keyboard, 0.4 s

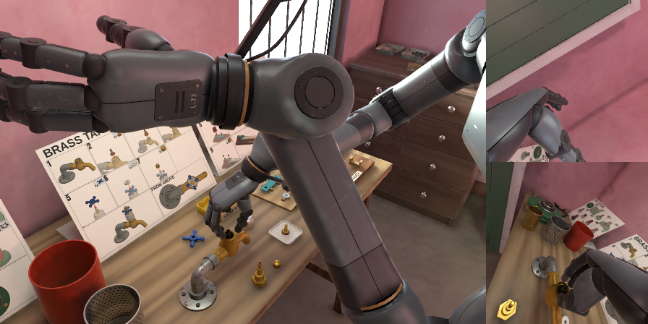R -26 596 636, 0 100 0, -96 0 -29, 21, tips 17 28 123, 25 66 124, 6 66 125, -13 40 67. L -157 96 331, -86 -17 49, 49 2 87, 96, tips 17 13 122, 29 -106 123, 6 -107 125, -18 -107 121. Base. Camera 721, 0 55 84, 100 0 0

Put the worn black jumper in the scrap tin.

R> f2 x11 thumb 0 4 0 index 0 -5 0 middle 0 -7 0
